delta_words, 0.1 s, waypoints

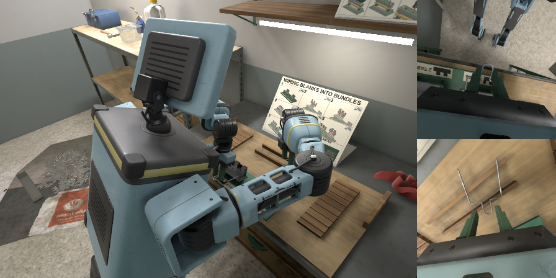R 267 724 782, -1 100 0, 28 0 -96, 38. L -30 701 693, -20 97 -17, -64 0 77, 24. Base. Camera 800, -6 60 80, 100 10 0

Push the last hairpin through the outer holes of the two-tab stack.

R down 1 L right 14 down 5 away 12 tipright 1 close 24 B501500500
